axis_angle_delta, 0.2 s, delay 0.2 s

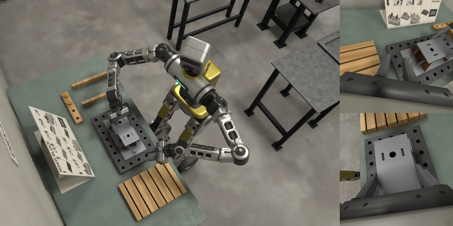R 453 -55 86, 9 64 -77, 99 -13 1, 90. L 468 174 142, 61 -50 -61, -63 -78 0, 30. Base. Camera 909 611 1658, -40 -32 -86, -76 63 12

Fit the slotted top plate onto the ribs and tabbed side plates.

right position: -0.4 0.0 -0.1; rotation: 0.73 -0.66 0.20 0.2; gripper: 7.9
left position: 0.0 0.0 0.0
base: 0.0 0.0 0.0
